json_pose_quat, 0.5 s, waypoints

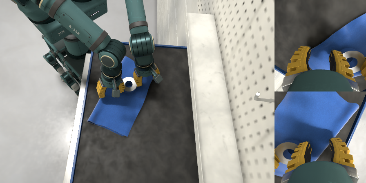R 646 -169 40, 9 -19 -98, -36 -92 14, 49. L 700 -23 41, 19 9 -98, -32 -93 -15, 49. Camera 907 -334 713, -26 33 -91, 68 73 7
{"right": {"position": [0.646, -0.169, 0.040], "rotation": [0.085, 0.978, -0.181, 0.063], "gripper": 0.049}, "left": {"position": [0.700, -0.023, 0.041], "rotation": [0.062, -0.980, 0.170, -0.086], "gripper": 0.049}}

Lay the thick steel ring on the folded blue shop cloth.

{"right": {"position": [0.647, -0.167, 0.029], "rotation": [0.081, 0.978, -0.179, 0.066]}, "left": {"position": [0.699, -0.028, 0.030], "rotation": [0.057, -0.980, 0.169, -0.088], "gripper": 0.050}}
